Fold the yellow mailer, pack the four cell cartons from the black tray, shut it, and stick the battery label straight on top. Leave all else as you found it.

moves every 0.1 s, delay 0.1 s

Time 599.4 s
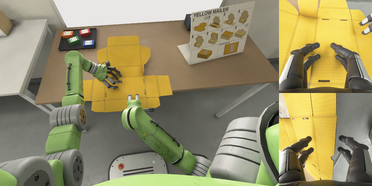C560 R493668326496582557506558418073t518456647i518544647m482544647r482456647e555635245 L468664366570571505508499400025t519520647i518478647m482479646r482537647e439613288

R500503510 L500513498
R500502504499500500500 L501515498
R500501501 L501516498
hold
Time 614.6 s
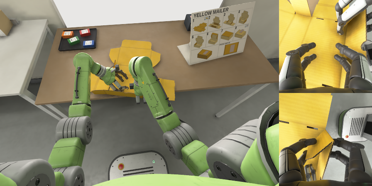C560 R502664336501600500510500401023t519472631i518511627m482510627r482462647e536623271 L477663358564577505508500400052t519534646i518466647m482466646r482534646e445616278

L499506509
L500508506
Rt500503499m500499500r500501500 L500510502
Ri500494496m500498499r500504499 L500512499
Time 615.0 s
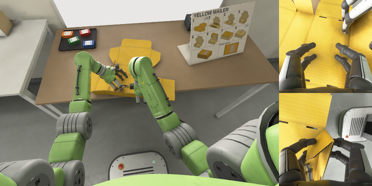C560 R502665336501600500510499401024t519472631i518511627m482510627r482461647e536623271 L477665361564577505508500400052t519534646i518466647m482467646r482536646e445615281

Rt500505498i500493495m500497499r500506499 L499513498m500497501r500497501
Ri500492494m500497498r500507499 Lr500496501
Rt500508498i500490494m500496499r500508499 Lm500496501
Ri500490493r500507499 Lm500495502r500494502
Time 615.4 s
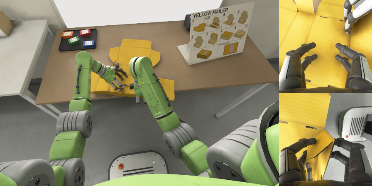C560 R501665337500600500510500401024t519472631i518512627m482507626r482463646e536623272 L477665363564577505508500400052t519534646i518466647m482469646r482538646e444615284

Rt500506499r500506499 Lm500494502r500493502
Rt500503502i500496502m500505507r500499501 Lm500493502r500492502
Rt500489512i500517517m500527520r500485504 Lm500492502r500492501
Rt500470516i500546521m500553522r500475503 L500513497m500492501r500491501
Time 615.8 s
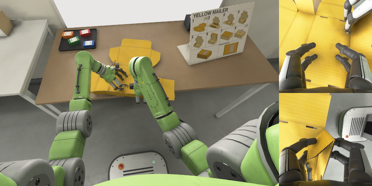C560 R501664337500600500510500401024t519472634i518512630m482508630r482463647e536623272 L476665363564577505508500400052t519534646i518466647m482469646r482538647e444615284

Rt499459511i500557513m500560512r500467499 Lm500491501
Ri500541502r500476497 Lr500491500
Rm500520497r500486497 Lm500491501r500491500
Rt500492498i500509498m500507498 Lm500490501r500490500
